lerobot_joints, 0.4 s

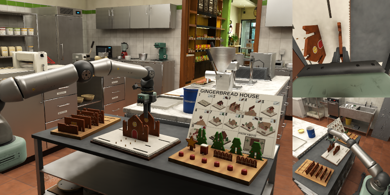R joints 28 71 13 31 -13 79 -106, 703 -306 126, 0 0 -100, 100 -10 0, 8. Torso joints 580. Base. Camera -559 -1045 525, 84 50 -20, 51 -86 1
{"j1.pos": 28.2, "j2.pos": 70.7, "j3.pos": 13.4, "j4.pos": 31.0, "j5.pos": -12.9, "j6.pos": 79.1, "j7.pos": -105.6, "grip.pos": 7, "t1.pos": 580.4, "forward.pos": 0.0, "left.pos": 0.0, "turn_left.pos": 0.0}

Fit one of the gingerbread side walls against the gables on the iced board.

{"j1.pos": 28.2, "j2.pos": 70.6, "j3.pos": 13.4, "j4.pos": 30.9, "j5.pos": -12.9, "j6.pos": 79.4, "j7.pos": -105.6, "grip.pos": 20, "t1.pos": 580.4, "forward.pos": 0.0, "left.pos": -0.1, "turn_left.pos": 0.0}
